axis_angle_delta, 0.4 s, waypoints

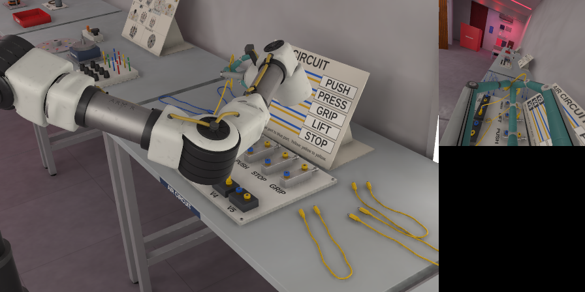R 617 -361 335, 59 79 -18, 77 -61 -18, 3, tips 0 -10 197, 3 6 197, -4 6 197. Base. Camera -690 -1006 902, 77 41 -48, 43 -90 -7

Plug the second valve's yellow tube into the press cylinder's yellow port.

position: 10.1 5.3 -3.6; rotation: 0.08 -0.34 -0.94 19.8; gripper: 3.3; thumb: 0.0 2.5 -1.1; index: -2.6 -1.9 -1.6; middle: 2.8 -1.9 -1.7
base: 0.0 0.0 0.0
